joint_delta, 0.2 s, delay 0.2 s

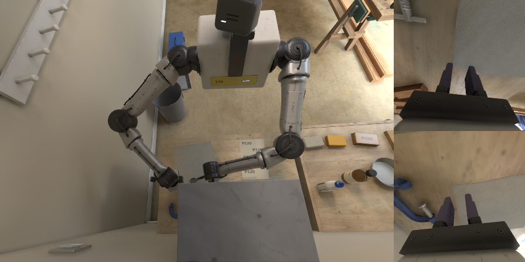R joints 71 49 -95 94 76 -72 -52, 520 -292 53, 0 0 -100, -98 -17 0, 26. L joints 72 0 -99 75 74 -78 -1, 487 -99 53, 0 1 -100, -98 -18 0, 29. Torso joints 428. Base. Camera 633 -69 1019, -39 -12 -91, -4 99 -11

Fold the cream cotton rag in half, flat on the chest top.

R473477497455485530483500 L471491492453484529470498 B500500500
